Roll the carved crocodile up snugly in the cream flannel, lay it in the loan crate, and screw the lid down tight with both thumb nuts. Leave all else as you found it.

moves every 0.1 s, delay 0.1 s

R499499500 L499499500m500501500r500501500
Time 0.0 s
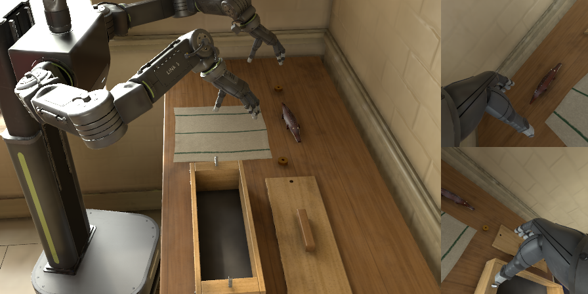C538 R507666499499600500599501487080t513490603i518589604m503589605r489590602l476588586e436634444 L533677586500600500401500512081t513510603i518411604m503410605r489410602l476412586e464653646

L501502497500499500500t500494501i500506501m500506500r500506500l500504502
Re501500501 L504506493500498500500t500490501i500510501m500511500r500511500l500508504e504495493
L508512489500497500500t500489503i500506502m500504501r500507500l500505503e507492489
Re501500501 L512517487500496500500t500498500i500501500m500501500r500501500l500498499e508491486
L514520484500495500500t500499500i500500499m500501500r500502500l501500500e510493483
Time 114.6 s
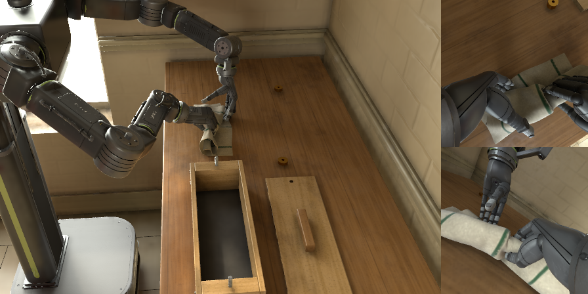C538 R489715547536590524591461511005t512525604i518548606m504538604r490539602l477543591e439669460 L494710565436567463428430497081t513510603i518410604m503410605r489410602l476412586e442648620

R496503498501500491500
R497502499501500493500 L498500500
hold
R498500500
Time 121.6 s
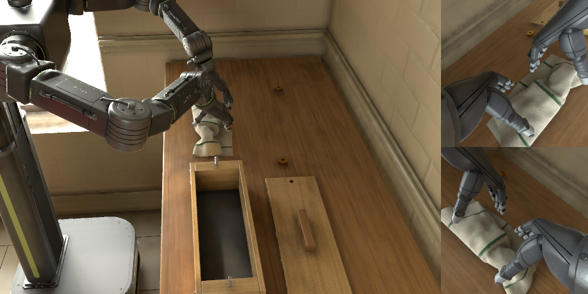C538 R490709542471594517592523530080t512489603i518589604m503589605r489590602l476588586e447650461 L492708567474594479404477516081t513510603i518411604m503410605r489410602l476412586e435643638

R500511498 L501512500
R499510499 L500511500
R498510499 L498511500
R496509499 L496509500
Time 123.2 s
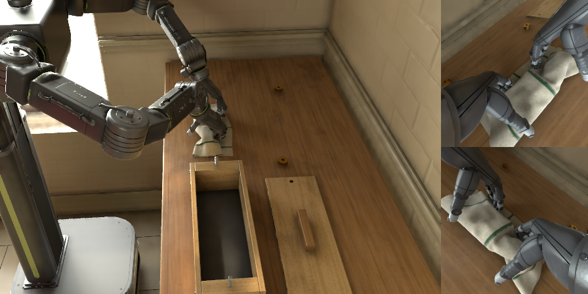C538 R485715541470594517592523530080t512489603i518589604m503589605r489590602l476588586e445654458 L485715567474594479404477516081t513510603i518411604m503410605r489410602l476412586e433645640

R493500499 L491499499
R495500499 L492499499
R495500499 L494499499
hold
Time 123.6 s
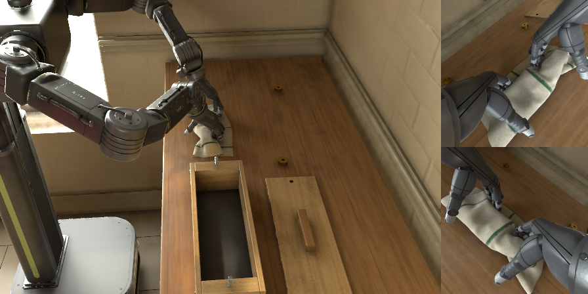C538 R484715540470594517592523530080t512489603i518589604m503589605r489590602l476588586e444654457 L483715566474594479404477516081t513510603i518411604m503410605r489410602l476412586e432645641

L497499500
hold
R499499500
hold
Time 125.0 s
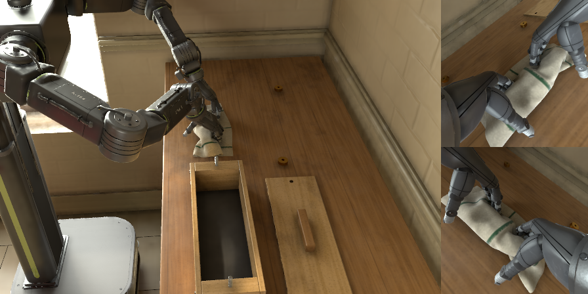C538 R483716540471594517592523530080t512489603i518589604m503589605r489590602l476588586e444654457 L482716566475594479404478516081t513510603i518411604m503410605r489410602l476412586e432646641

hold
hold
Lm500500501r500500501
Rm500501501r500501500 Li500501500
Lm500499501
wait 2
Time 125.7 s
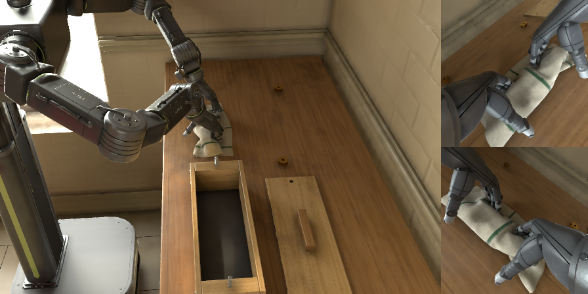C538 R483716540471594517593523530080t512489603i518589604m503589606r489591602l476588586e444654457 L482716566475595479404478516081t513510603i518412604m504411606r490410603l476412586e432646641

Rm500501500 Li500499500
Rr500499500 Li500505501r500499499
Li501506502
Li501506502
Li500506501
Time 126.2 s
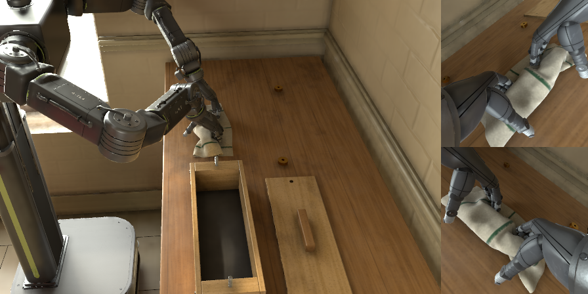C538 R483716540471594517593523530080t512489603i518589604m503589606r489590602l476588586e444654457 L482716566475595479404478516081t513511603i519417606m504411606r490410602l476412586e432646641

Li500506501
Li500505501m499499500
Rm500502499 Li500506501
Li500504501
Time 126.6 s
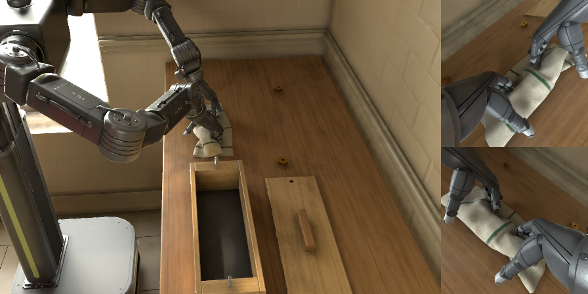C538 R483716540471594517592523530080t512489603i518589604m503589605r489590602l476588586e444654457 L482716566475595479404478516081t513511603i518423607m504411606r490409602l476412586e432646641

Li500502500
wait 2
Rm500501500 Li500502500
Ri500502499
Ri500494502
Ri501494502 Li500502500
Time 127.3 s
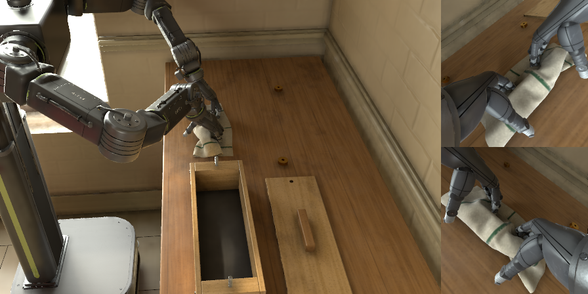C538 R483716540471594517592523530080t512489603i518586605m504590605r489590602l476588586e444655457 L482716566475595479404478516079t513510603i518427607m504411606r490409602l476412586e432646641

Ri501494502
Ri500497501
Li500502500
hold
Ri500499500
hold
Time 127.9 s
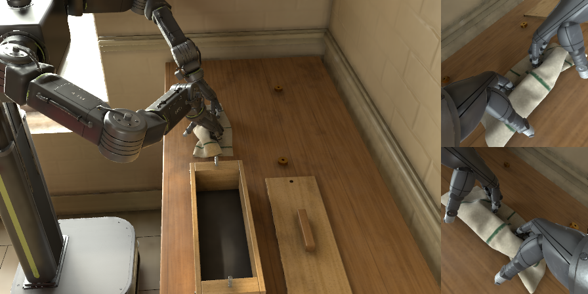C538 R483716540471594517592523530080t512489603i518581607m504590605r489590602l476588586e444654457 L482716566475595479404478516078t513510603i518429607m504411606r490409602l476412586e432646641

Ri500498500 Li500501500
Ri500496500
Ri500495501
Ri500494501
hold
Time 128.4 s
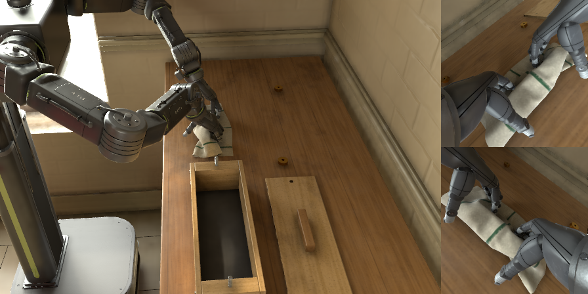C538 R483716540471594517592523530080t512489603i518576607m504590605r489590602l476588586e444654457 L482716566475595479404478516077t513510603i518430607m504411606r490409602l476412586e432646641

Ri500498500
Ri500499500
Ri500503499
Ri500494500
Ri502494500
Ri502494500
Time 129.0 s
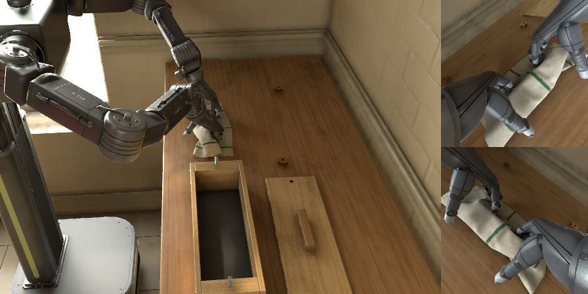C538 R483716540471594517592523530078t513489603i519570607m504590605r489590602l476588586e444654457 L482716566475595479404478516077t513510603i518430607m504411606r490409602l476412586e432646641

Ri501494500
Ri500494500
Ri499494499
Ri499494499
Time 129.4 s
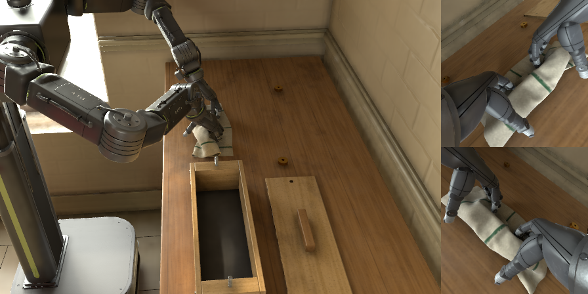C538 R483716540471594517592523530075t513489603i520564607m504590605r489590602l476588586e444654457 L482716566475595479404478516077t513510603i518430607m504411606r490409602l476412586e432646641

Ri499495499
hold
Ri500497500
Ri500497500
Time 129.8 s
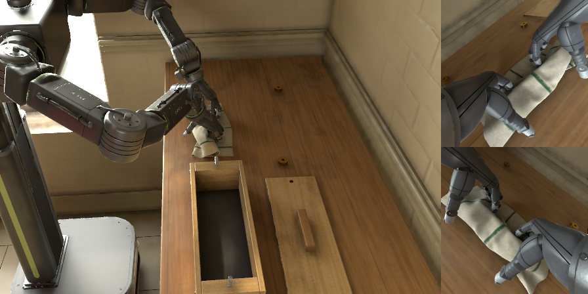C538 R483716540471594517592523530073t513489603i519559606m504590605r489590602l476588586e444654457 L482716566475595479404478516077t513510603i518430607m504411606r490409602l476412586e432646641

Ri500497500
Ri500496500
Ri500496500
Ri500496499
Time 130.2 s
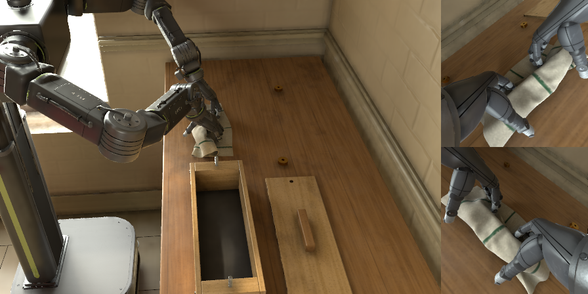C538 R483716540471594517592523530071t513489603i519555606m504590605r489590602l476588586e444654457 L482716566475595479404478516077t513510603i518430607m504411606r490409602l476412586e432646641

Ri499495499
Ri499495499
Li500502500
Ri500496499 Li501506500
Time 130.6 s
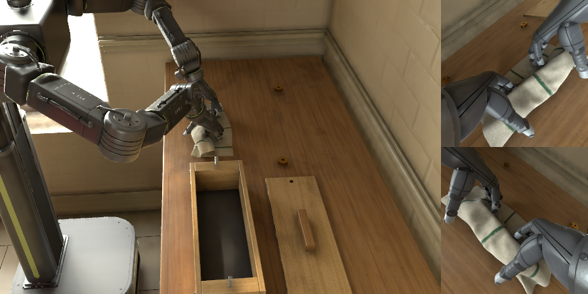C538 R483716540471594517592523530068t513489603i518550605m504590605r489590602l476588586e444654457 L482716566475595479404478516077t513510603i518431607m504411606r490409602l476412586e432646641

Ri500496499 Li501506500
Ri500496499 Li501506500
Ri500496499 Li500506500
Ri499496499 Li500506500
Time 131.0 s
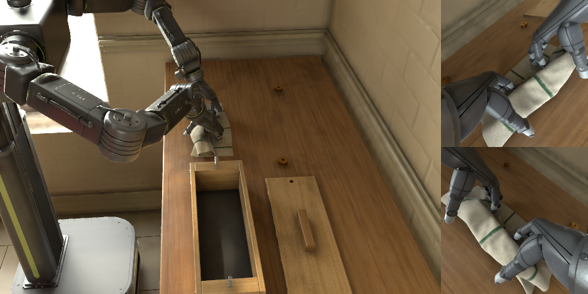C538 R483716540471594517592523530066t513489603i518546604m504590605r489590602l476588586e444654457 L482716566475595479404478516074t513510603i519436607m504412606r490409602l476412586e432646641

Ri499496499 Li499506499
Li499506499
Ri500498499 Li499506499
Li500506499
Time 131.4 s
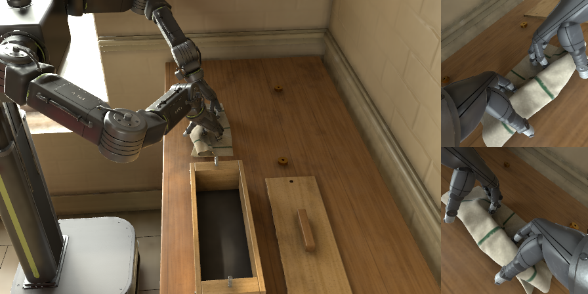C538 R483716540471594517592523530064t513489603i517543603m504590605r489590602l476588586e444654457 L482716566475595479404478516072t513510603i519440607m504413606r490409602l476412586e432646641

hold
Li500506499
hold
hold
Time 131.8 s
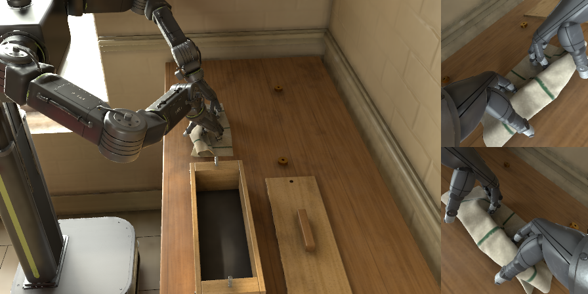C538 R483716540471594517592523530064t513489603i517542603m504590605r489590602l476588586e444654457 L482716566475595479404478516070t513510603i519442607m504413606r490409602l476412586e432646641

hold
Li500505499
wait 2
Li499505499
hold
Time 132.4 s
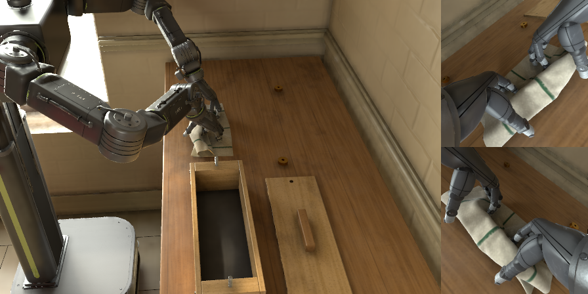C538 R483716540471594517592523530064t513489603i517542603m504590605r489590602l476588586e444654457 L482716566475595479404478516070t513510603i519443607m504413606r490409602l476412586e432646641

hold
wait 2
R500496501500500500500t500508501i501525504m500489500r500490500l500494503
R500492501i500539502m500488500l500495503
R500490501t500506501i500534501r500492500
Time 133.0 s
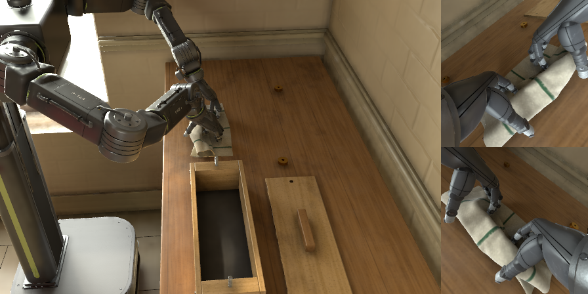C538 R483716541471594517592523530065t513495604i518563607m504582605r490582602l476583588e444654458 L482716566475595479404478516070t513510603i518443607m504413606r490409602l476412586e432646641

R500492501m500499500r500499500
R499496501501501498500i500506499m500502500r500501500
R498499502501501497500r500502500
R496501502501502494500
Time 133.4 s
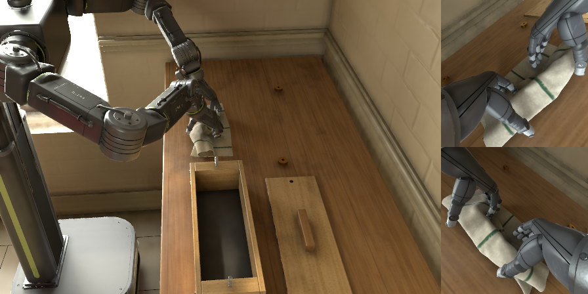C538 R483714541473594518593521530071t513497604i518581605m504581605r490581602l476583589e444654457 L482716566475595479404478516070t513510603i518443606m504413606r490409602l476412586e432646641

R495501502501502493500
R493502503501502490500
R493502505501503489500
R491503506501504488500
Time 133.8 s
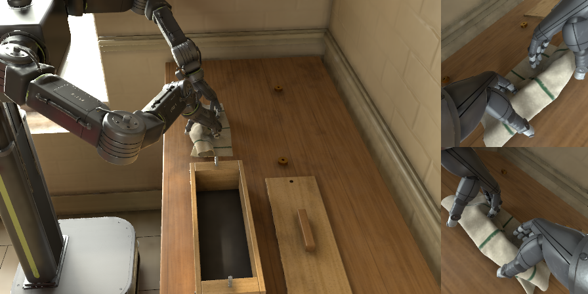C538 R482715542482596519595512528072t513497605i518582605m504581605r490582602l476583589e443656456 L482716566475595479404478516070t513510603i518443606m504413606r490409602l476412586e432646641

R491504506501504488500
R491504506501504489500
R491504506501504490500
R492504506501505492500
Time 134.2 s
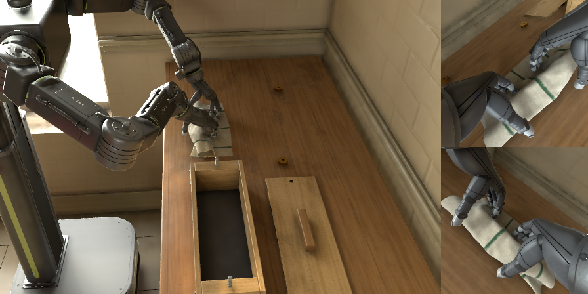C538 R480716544495598521597500523072t513497605i518582605m504581605r490582602l476583589e441660456 L482716566475594479404478516070t513510603i518443606m504413606r490409602l476412586e432646641

R494503507500505494500
R495504508499506496500
R496504509498506497500
R496504510498507498500e506505516
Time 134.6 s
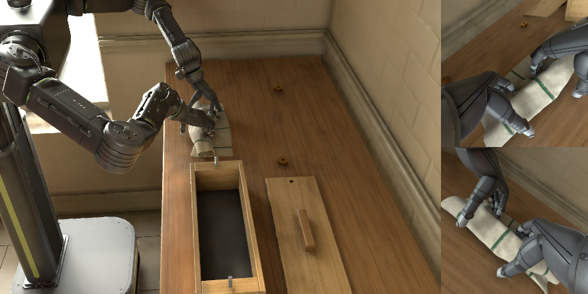C538 R479717546502598520598494517072t513497605i518582605m504581605r490582602l476583589e441664459 L482716566475595479404478516070t513510603i518443606m504413606r490409602l476412586e432646641

R496503510498507499500e506504517
R497502510497506499500
R498502509497505500500
R498502506498504500500
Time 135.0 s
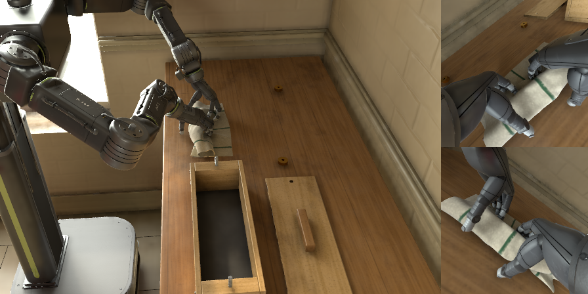C538 R478718549504598517599494511072t513497605i518582605m504581605r490582602l476583589e443665464 L482716566475594479404478516070t513510603i518443606m504413606r490409602l476412586e432646641

hold
hold
hold
hold
R500498500t500505500i500495500m500494500r500495500l500496502
